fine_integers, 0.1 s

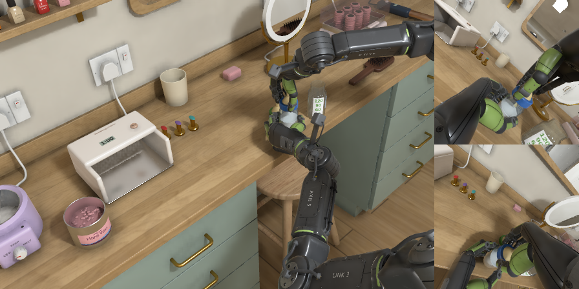R 624 -72 113, -2 -2 -100, 98 -19 -1, 36, tips 16 20 124, 21 68 125, 4 74 125, -13 69 122, -28 88 110. L 618 -79 59, 57 -79 -21, -81 -59 0, 43, tips 17 -15 125, 21 -73 126, 4 -73 126, -12 -72 121, -28 -66 109. Camera -47 652 820, 61 -45 -65, -64 -76 -8
62373,-7248,11259,24149,19959,-426,3620,1627,1983,12431,2127,6797,12499,359,7409,12535,-1278,6902,12172,-2792,8824,10952,61801,-7890,5912,18474,-9472,14997,4287,1667,-1533,12482,2122,-7300,12608,381,-7338,12610,-1219,-7158,12105,-2795,-6562,10933

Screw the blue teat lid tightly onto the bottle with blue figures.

62625,-7385,11284,27107,15596,-416,2092,1683,4687,11630,2027,5249,12049,405,6517,12274,-1182,6335,11990,-2773,8777,10957,61846,-7832,5920,18489,-9429,14998,2783,1947,-5799,11069,2030,-4826,11896,422,-5949,12197,-1257,-6886,12065,-2787,-6552,10933
